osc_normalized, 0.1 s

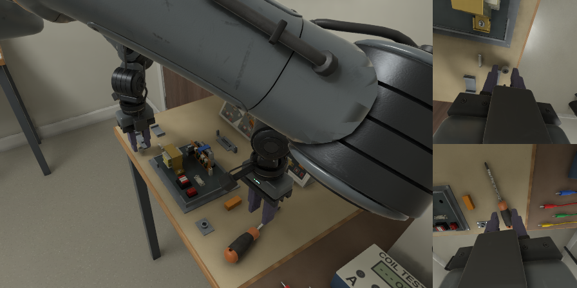R 363 -271 97, 0 0 -100, 9 -100 -1, 30. L 260 161 32, 0 -1 -100, -100 1 0, 30. Base. Camera 47 -577 630, 43 65 -63, 84 -55 0

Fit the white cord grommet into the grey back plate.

[0.000, 0.000, 0.000, 0.000, 0.000, 0.000, 0.37, -0.007, -0.002, -0.007, 0.000, 0.000, 0.000, 0.35, 0.000, 0.000, 0.000]
